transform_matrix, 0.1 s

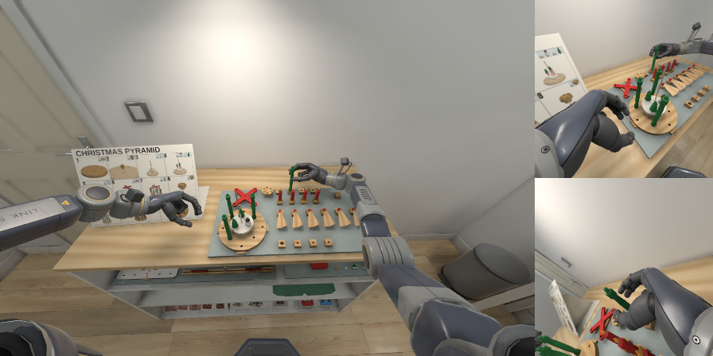R 681 -105 123, -18 97 -18, 98 18 0, 31, tips 15 24 124, 24 70 125, 6 70 125, -10 40 66, -21 39 59. L 452 241 141, -15 -55 -82, -96 27 0, 31, tips 15 -24 124, 24 -70 125, 6 -70 125, -10 -40 66, -21 -39 60. Base. Camera 118 2 614, 74 0 -67, 1 -100 0
right matrix: -0.032 0.984 -0.177 0.681 0.175 0.180 0.968 -0.105 0.984 0.000 -0.178 0.123; gripper: 0.031; thumb: 0.015 0.024 0.124; index: 0.024 0.070 0.125; middle: 0.006 0.070 0.125; ring: -0.010 0.040 0.066; little: -0.021 0.039 0.059
left matrix: -0.220 -0.964 -0.151 0.452 -0.789 0.267 -0.554 0.241 0.574 -0.003 -0.819 0.141; gripper: 0.031; thumb: 0.015 -0.024 0.124; index: 0.024 -0.070 0.125; middle: 0.006 -0.070 0.125; ring: -0.010 -0.040 0.066; little: -0.021 -0.039 0.060
base: 0.000 0.000 0.000

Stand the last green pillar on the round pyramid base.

right gripper: 0.022; thumb: 0.015 0.029 0.124; index: 0.024 0.066 0.125; middle: 0.006 0.066 0.125; ring: -0.010 0.040 0.065; little: -0.022 0.039 0.059
left ring: -0.010 -0.041 0.066
